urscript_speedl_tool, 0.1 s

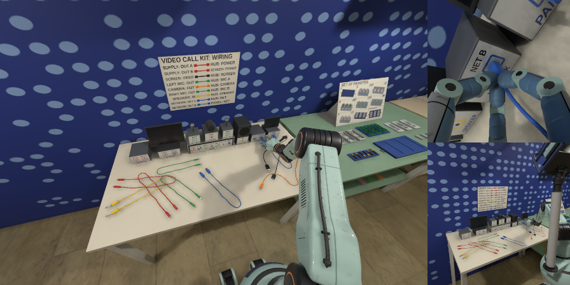R 354 688 737, -23 41 88, 9 91 -40, 1, tips 0 -10 147, 9 3 143, -7 2 143. Base. Head -14 44. Camera 731, 0 69 72, 100 0 0

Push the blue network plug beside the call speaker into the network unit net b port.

speedl(in_tool([0.000, 0.000, 0.000, 0.00, 0.00, 0.00]), a=5)
rq_move(238)
set_thumb([0.000, -0.085, 0.002])
set_index([0.153, 0.097, 0.077])
set_middle([-0.163, 0.098, 0.082])
set_base([-0.003, 0.000, -0.01])
set_head([0.00, 0.00])
